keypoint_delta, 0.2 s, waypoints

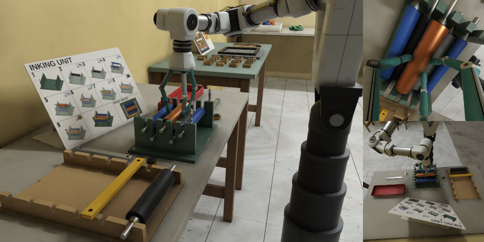R -5 357 980, -3 100 1, 94 3 -33, 41, tips 0 -37 202, 18 12 198, -19 12 199. Camera 457, 0 37 93, 100 0 0

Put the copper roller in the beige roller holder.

R500494500526500492475499509t500521496i494487497m507486496
